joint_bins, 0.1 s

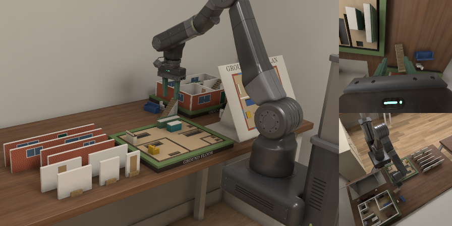R joints -6 40 79 0 62 -95, 593 -8 914, 0 0 -100, 98 20 0, 46. Torso joints 410. Base. Camera -667 1121 1460, 70 -63 -35, -65 -76 6

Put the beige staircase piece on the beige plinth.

131 131 123 129 129 121 106 128 128 128 128
